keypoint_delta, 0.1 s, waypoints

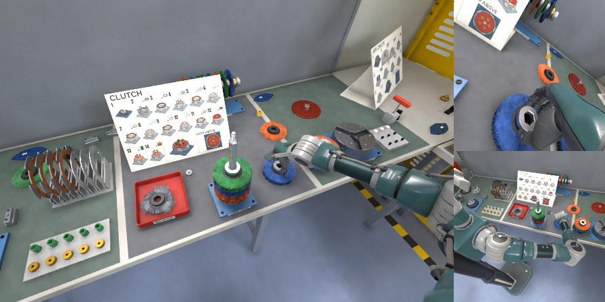R 195 642 489, 1 100 -1, -15 1 99, 42, tips 15 18 124, 21 74 125, 4 75 125, -12 68 121, -27 71 110. Base. Head -3 49. Camera 690, 0 75 66, 100 0 0

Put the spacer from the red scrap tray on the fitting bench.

R500503499498500516503499488t501515497i500490498m500494499l500500500 B500500500
